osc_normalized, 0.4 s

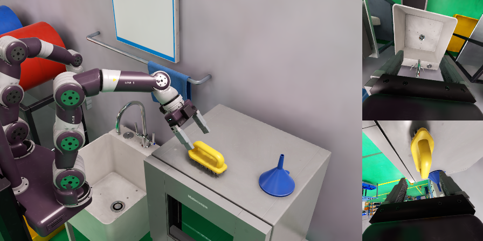R 365 -507 1539, 12 -63 -77, 99 6 10, 83. L 394 189 1371, 0 0 -100, 0 100 0, 94. Camera -392 -1087 2308, 61 53 -59, 65 -76 -1

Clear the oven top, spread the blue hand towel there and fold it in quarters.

[0.074, -0.156, -0.225, -0.006, 0.017, -0.031, -0.77, 0.006, -0.004, -0.001, 0.000, 0.000, 0.000, -1.00]
